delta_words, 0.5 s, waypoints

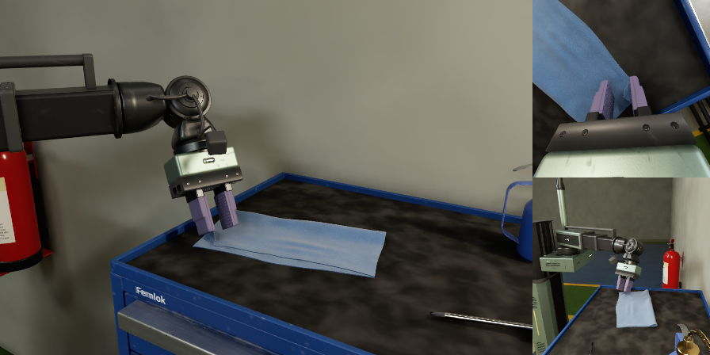R -71 283 648, 28 87 -41, -83 0 -56, 28. Camera 1277, 0 31 95, 100 0 0

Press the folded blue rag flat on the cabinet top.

R left 8 down 6 near 6 tipnear 1 tipleft 10
